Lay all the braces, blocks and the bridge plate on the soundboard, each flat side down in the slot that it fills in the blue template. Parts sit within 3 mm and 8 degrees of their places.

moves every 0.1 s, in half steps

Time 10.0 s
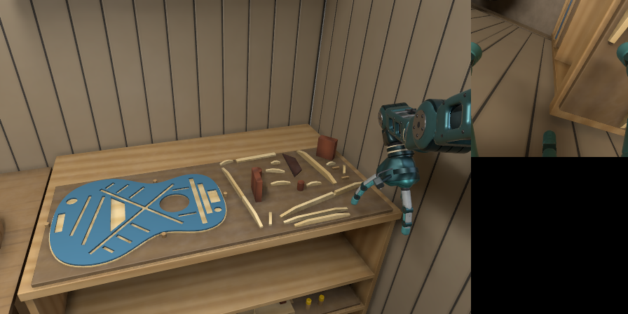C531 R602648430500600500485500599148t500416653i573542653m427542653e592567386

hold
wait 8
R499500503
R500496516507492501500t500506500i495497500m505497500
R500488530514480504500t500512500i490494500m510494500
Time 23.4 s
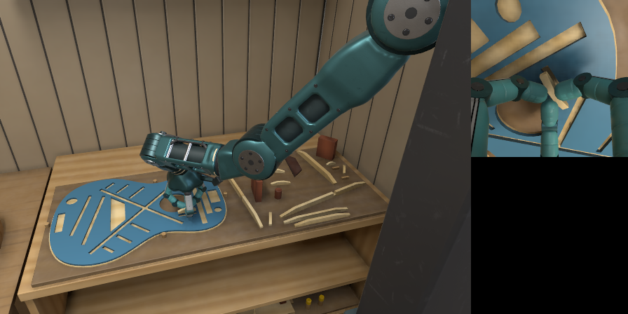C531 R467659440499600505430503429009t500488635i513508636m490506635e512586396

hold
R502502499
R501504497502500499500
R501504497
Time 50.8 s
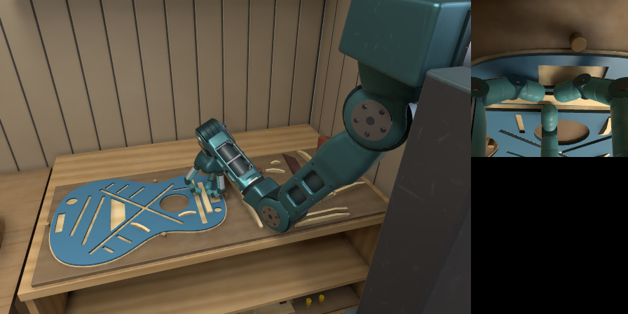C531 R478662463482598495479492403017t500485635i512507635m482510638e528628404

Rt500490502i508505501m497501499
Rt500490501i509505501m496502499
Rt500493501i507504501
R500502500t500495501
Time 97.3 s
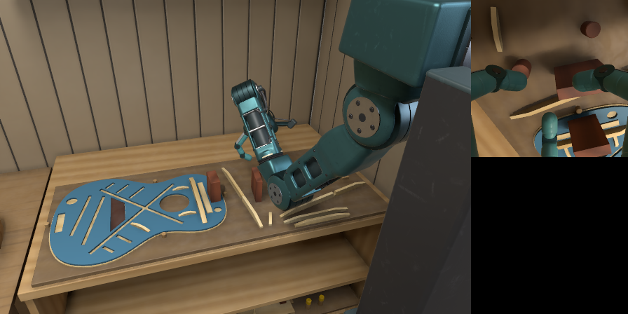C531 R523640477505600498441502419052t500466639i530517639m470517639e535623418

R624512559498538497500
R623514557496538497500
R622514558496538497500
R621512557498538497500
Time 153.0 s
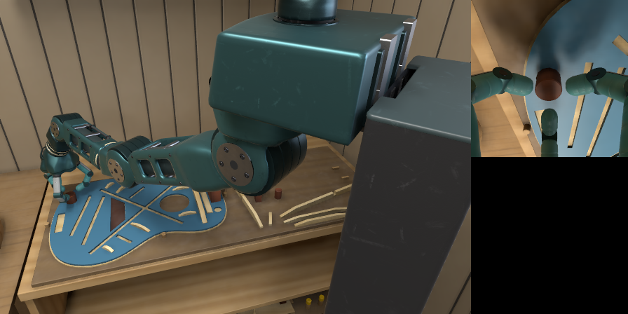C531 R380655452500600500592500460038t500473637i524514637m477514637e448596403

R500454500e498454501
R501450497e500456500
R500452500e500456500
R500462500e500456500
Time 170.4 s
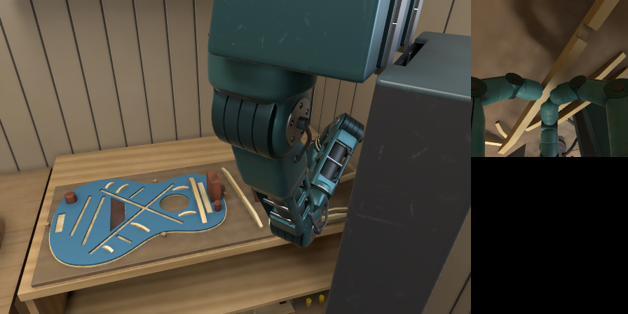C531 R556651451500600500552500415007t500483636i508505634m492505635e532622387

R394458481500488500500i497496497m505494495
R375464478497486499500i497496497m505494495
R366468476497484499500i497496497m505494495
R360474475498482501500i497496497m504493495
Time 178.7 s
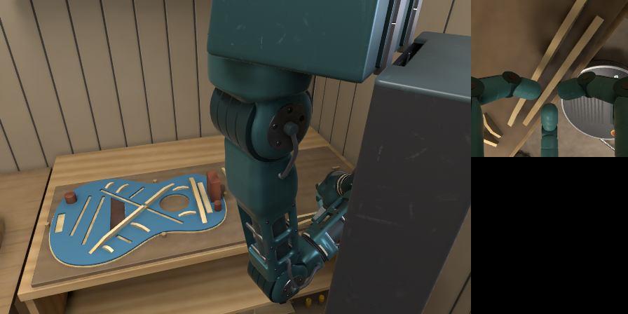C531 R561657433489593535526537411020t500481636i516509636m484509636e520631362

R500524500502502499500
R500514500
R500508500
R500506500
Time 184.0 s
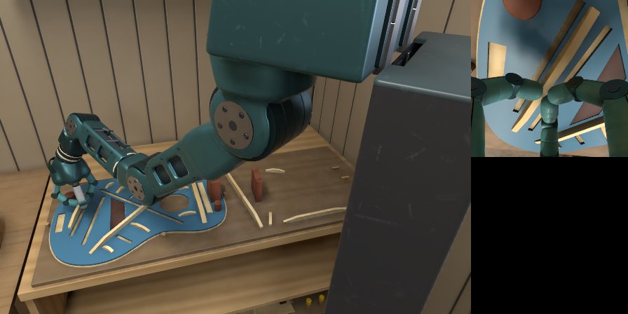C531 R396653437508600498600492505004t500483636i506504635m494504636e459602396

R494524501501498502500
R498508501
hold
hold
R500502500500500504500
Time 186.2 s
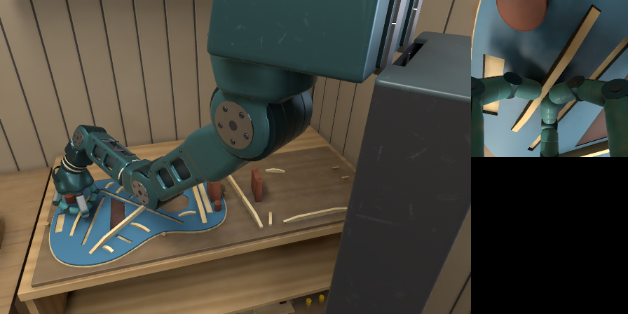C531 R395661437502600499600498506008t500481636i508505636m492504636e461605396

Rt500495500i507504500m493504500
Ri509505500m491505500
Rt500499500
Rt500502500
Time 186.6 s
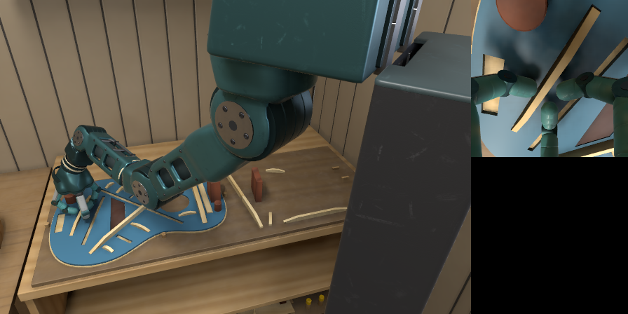C531 R395661437502600499600498506023t500477636i516509636m484509636e461605396

R500498500t500503500i502501501
R504488500
R512480500500502500500
R531480499499508503500
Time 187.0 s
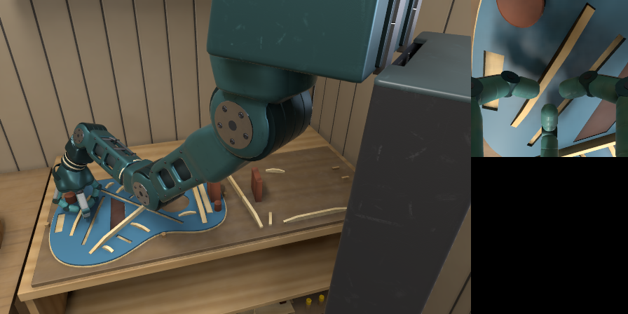C531 R396659437502600499600498505023t500480636i517510636m483510636e462605395

R555484499500514504500
R582486500500518504500
R601486501499522507500
R616488500499528507500
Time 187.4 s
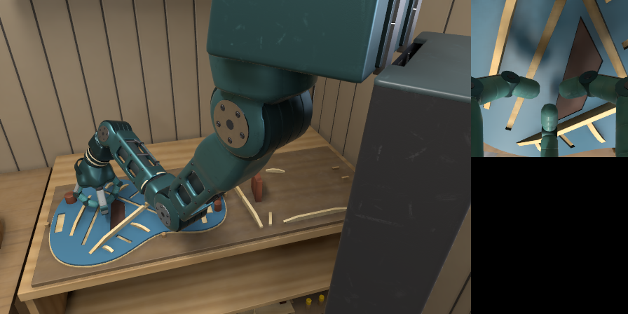C531 R409655437498600500600502495023t500480636i517510637m483510636e475617390

R625488499499530507500
R631490501502530508500
R635492500502530508500
R637492500501532506500
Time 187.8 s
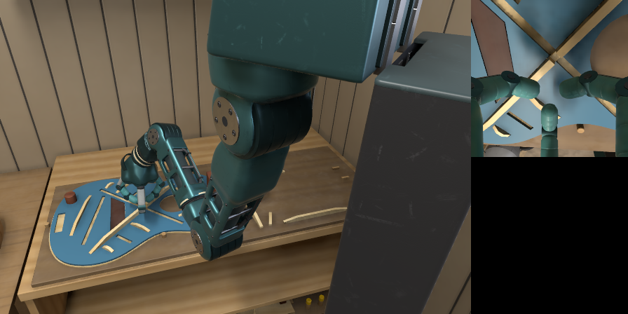C531 R440653437490599503595510470023t500480636i517510637m483510636e493627380

R637492500501532506500
R635492500504532507500
R632492500506530506500
R630494499505530504500
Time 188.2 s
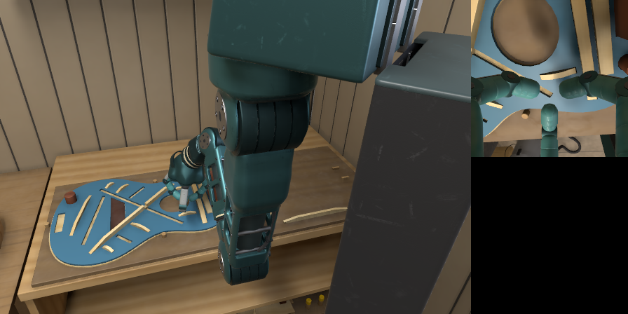C531 R469650437485598508584517449023t500480636i517510637m483510636e505631368

R628496500505530504500
R626498501505530504500
R625498504505530504500
R625496504505528504500
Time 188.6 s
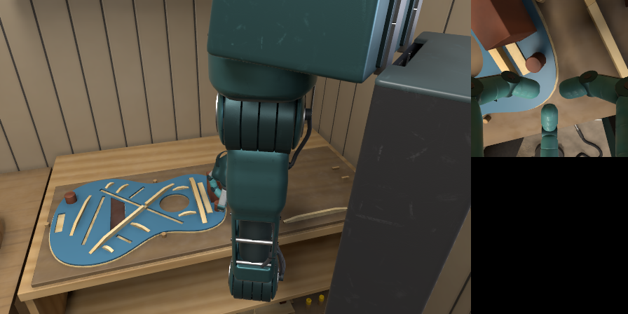C531 R493649437483597515572523434023t500480636i517510637m483510636e509632361

R625494502506528503500
R627498503506530503500
R630500503506530503500
R633500501507530505500
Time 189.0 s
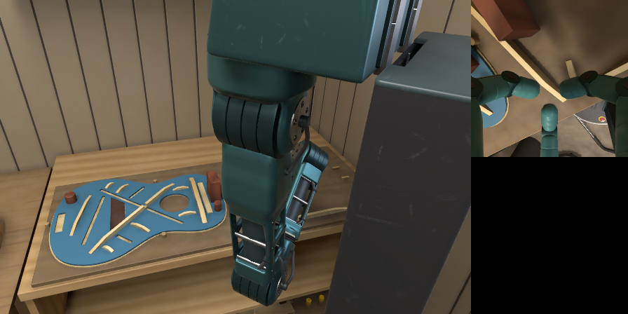C531 R520648437483596523555529422023t500480636i517510637m483510636e513632361

R635502500508532502500
R628504500508530502500
R614506499507526501500
R587508500504520500500
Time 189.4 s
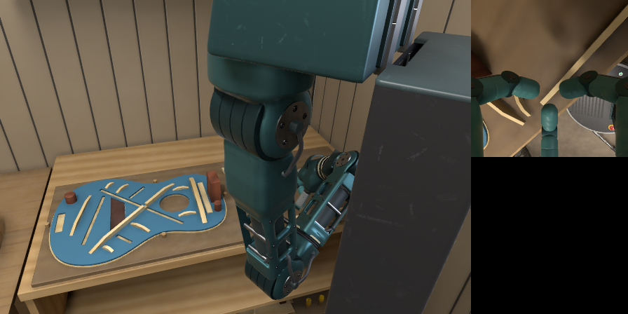C531 R551649437486593533534536413023t500480636i517510637m483510636e520631364

R558508502504514500500
R529506502502508499500
hold
R500500500
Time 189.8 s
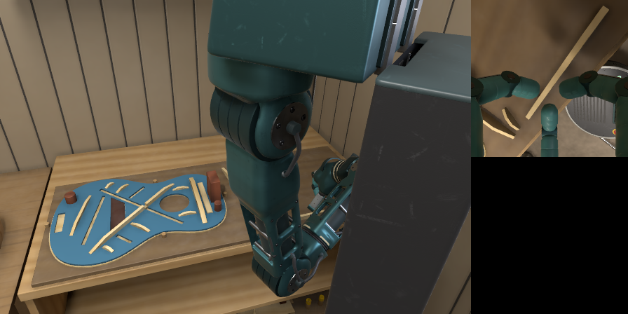C531 R559650437488593536528538412023t500480636i517510637m483510636e522630365

hold
R500502500
R501510502
R500518500
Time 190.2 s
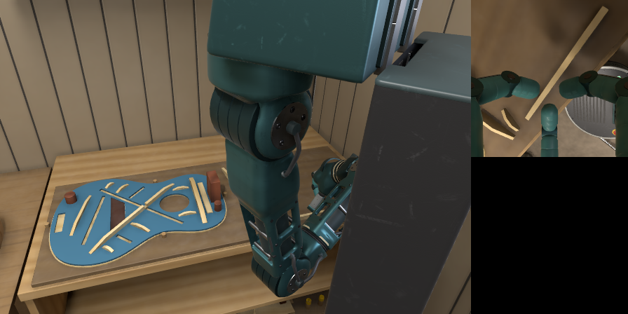C531 R559651437489593536528537411023t500480636i517510637m483510636e522631365

R498528501500502500500
R498536501
R498540501
R498536501
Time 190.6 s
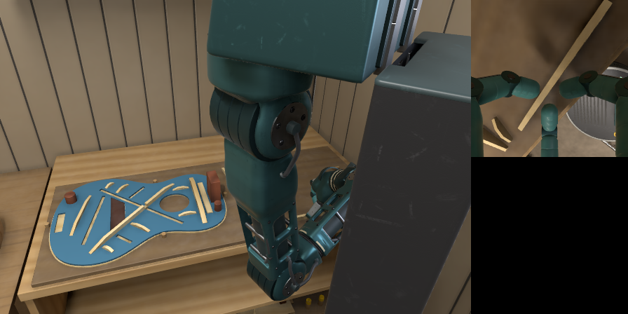C531 R558658438489593536527537411023t500480636i517510637m483510636e520631363

R497526499
R500516500
R500508500
R500504500
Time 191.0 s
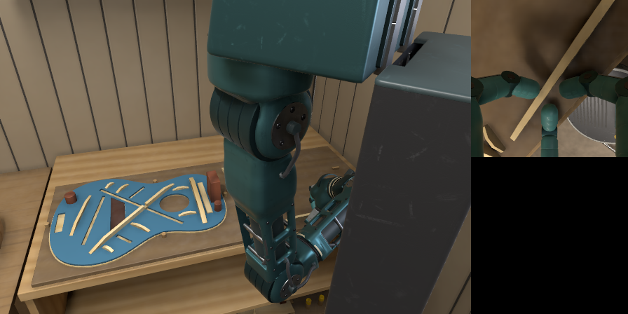C531 R558662438489593536527537411023t500480636i517510637m483510636e519631362

R500502500
hold
hold
Rt500505500i496497500m504498500
hold
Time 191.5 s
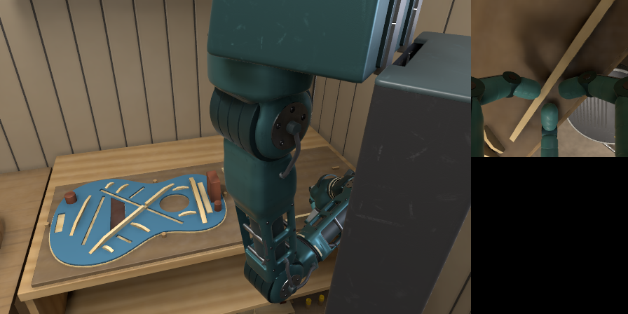C531 R558663438489593536527537411019t500482637i516509637m484509637e518631362

Rt500505500i496497500m504498500
Rt500499500i495497500m504497500
Rm504497500
Ri495497500m505497500
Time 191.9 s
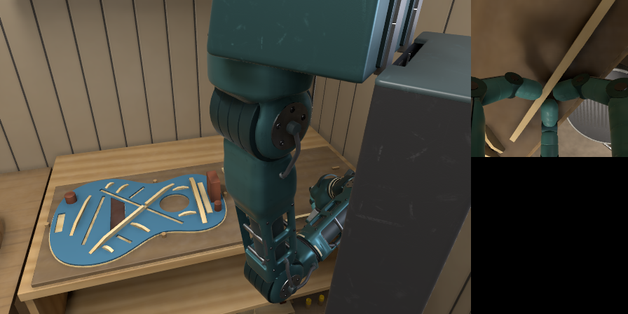C531 R558663438489593536527537411012t500482637i511506637m489506637e519631362

Ri495497500m505497500
Ri495497500m505497500
Ri495497499m505497499
Rt500503498i497498497m502499497
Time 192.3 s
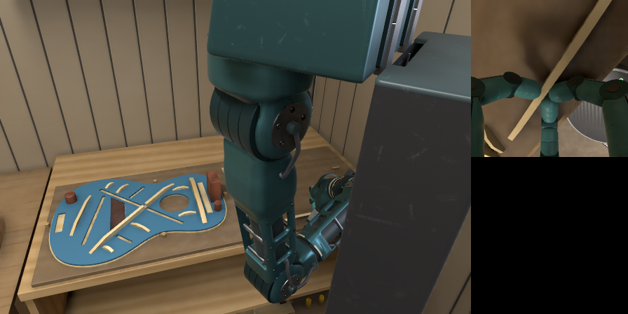C531 R558663437489593536527537411007t500482637i507504638m493504638e519631362

R500498500t500506497i495497494m505497494
R500496500t500508496i492495492m508496492
R500490500
R500484500t500507496m508495494
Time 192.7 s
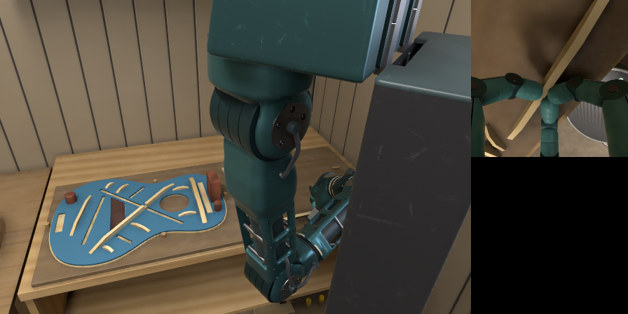C531 R558661438489593536527537411004t500483636i506504636m493504635e519631362

R500478500
R500472500
R500476500i492495494
hold
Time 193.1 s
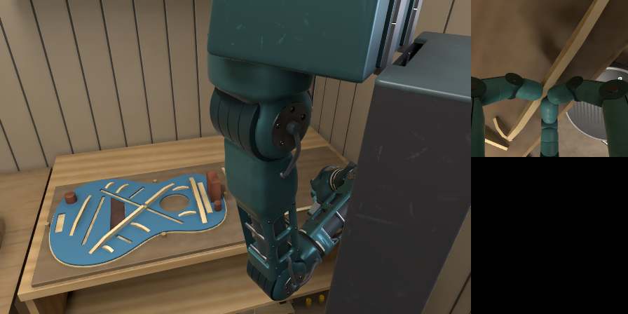C531 R558656438489593536527537411004t500483636i506504636m494504636e520631363

hold
hold
R484478500499496498500
R466456501497492499500
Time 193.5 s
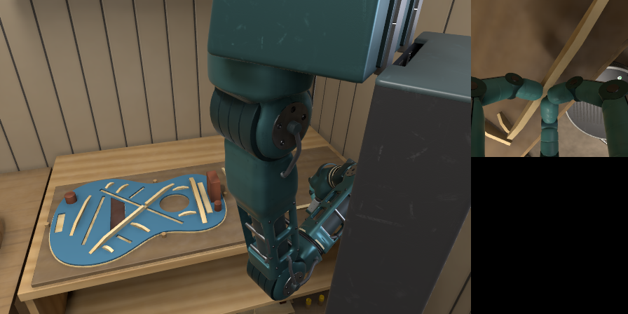C531 R556653437489593535529537412004t500483636i506504636m494504636e520631363

R434448500495482498500
R402452500492474498500
R380462498491470496500
R372472496491468496500
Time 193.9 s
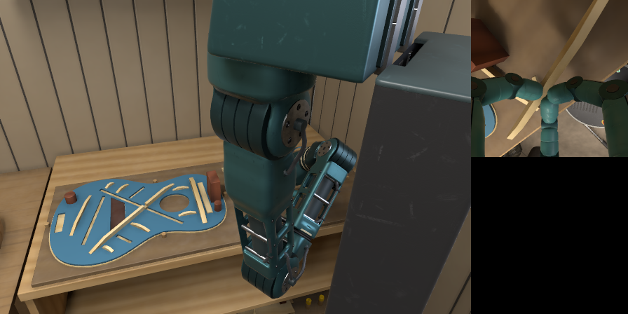C531 R534644437486595527546530417004t500483636i506504636m494504636e517631364

R370480497491468496500
R371484498491468496500
R373488497491466496500
R374490499493468495500
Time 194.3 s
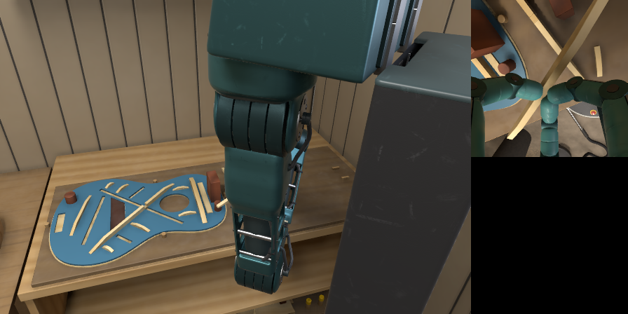C531 R509641436485597518564523427004t500483636i506504636m494504636e513631366

R375494498494468494500
R375496496494468494500
R372498496494468494500
R371500498494468494500
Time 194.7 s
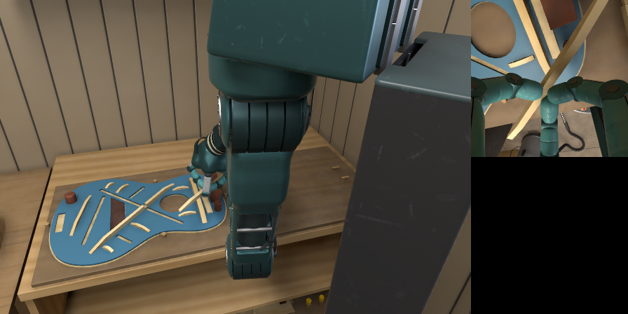C531 R479640435488599509583515446004t500483636i506504636m494504636e507630372

R371502498493468492500
R367504496495466491500
R363508496496466493500
R361512497496466493500
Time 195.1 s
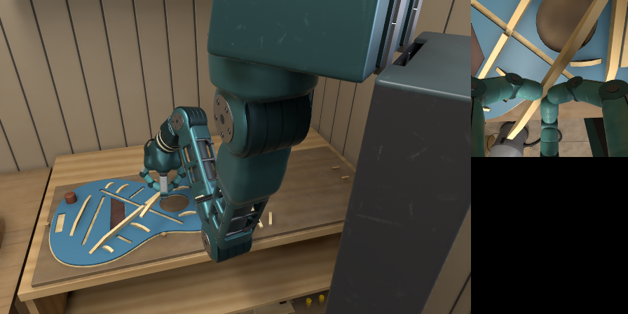C531 R450641435494600503594507467004t500483636i506504636m494504636e496627381

R363516496497466490500
R365520495500466491500
R367524496500466491500
R375530496498468492500
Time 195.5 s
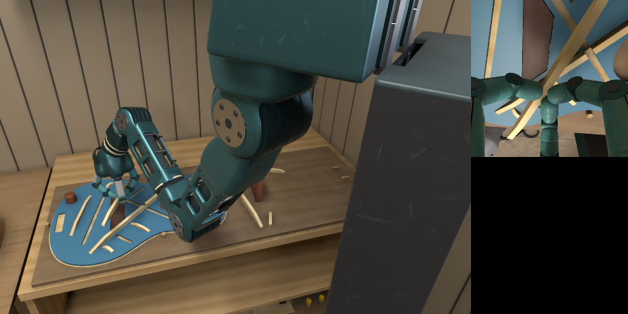C531 R422646434502600500600498492004t500483636i506504636m494504636e479620388

R393536497500474496500
R415542499503480496500
R447544500501486497500
R475542500500492500500
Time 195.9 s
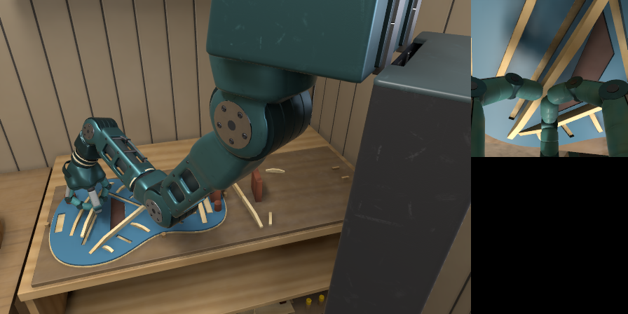C531 R407653433506600500600494505004t500483636i506504636m494504636e468612391

R492526502
hold
R500502500
hold
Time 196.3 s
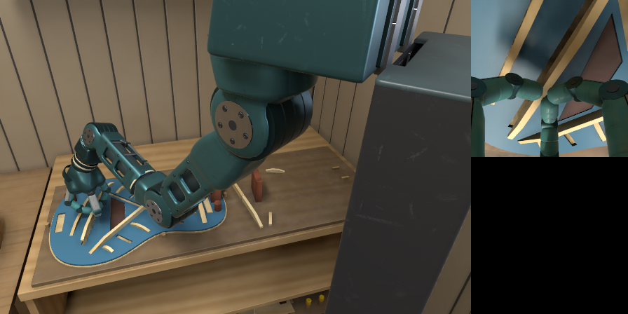C531 R405657433506600501600494506004t500483636i506504636m494504636e468612391

hold
hold
R498502501499500503500
R498504501
R501506502
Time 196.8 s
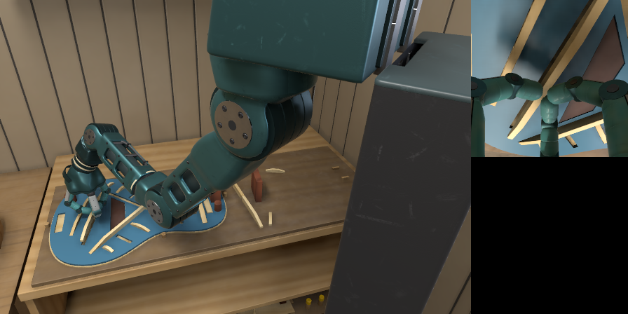C531 R405657433504600500600496506004t500483636i506504636m494504636e468613391

R501508502
R500510500500502500500
R500510500
R500510500
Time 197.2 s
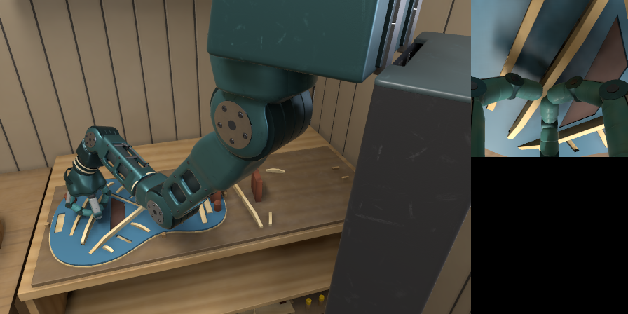C531 R405659434504600500600496505004t500483636i506504636m494504636e468613391

R500510500
R500508500
hold
hold
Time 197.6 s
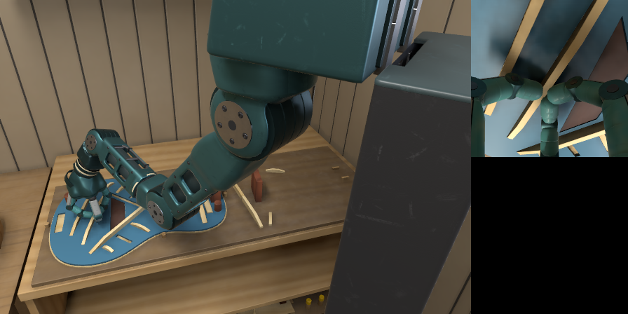C531 R405661434504600500600496505004t500483636i506504636m494504636e469613391

hold
Rt500504498i496498497m504498497
Rt500500499i499500500m501500500
Rt500499500i501500500m499500500
Rt500498500i502501500m498501500
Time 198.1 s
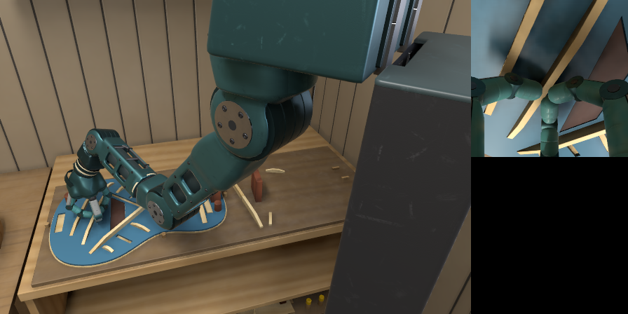C531 R405661434504600500600496505006t500482636i507504637m493504636e469613391

Rt500497500i502501499
Rt500497500i502501499m498501499
Rt500494500i509505500m491505500
Rt500497500
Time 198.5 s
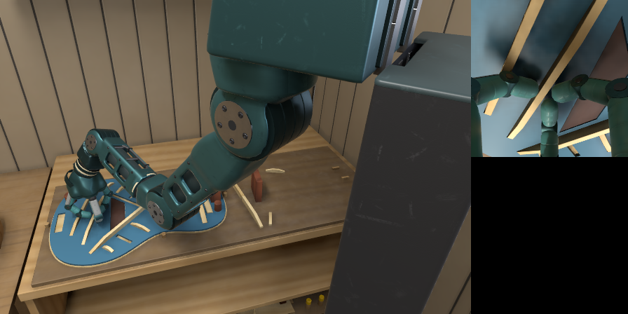C531 R405661434504600500600496505018t500477636i512507636m488507636e469613391

Rt500500501i507504501m493504501
Rt500503500
R500492500
R499480498
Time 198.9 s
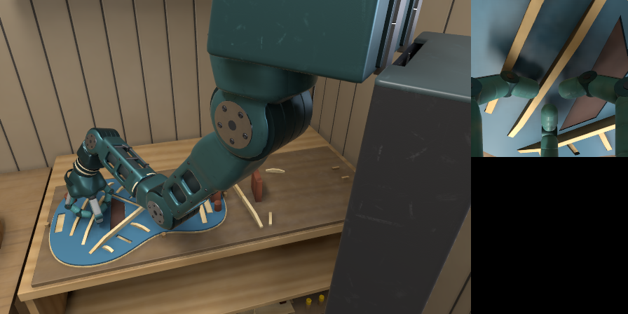C531 R405660434504600500600496505023t500479636i517510637m483510636e469613391

R510474515503492498500
R535478547509480495500
R558480575514466492500
R572482593521452488500
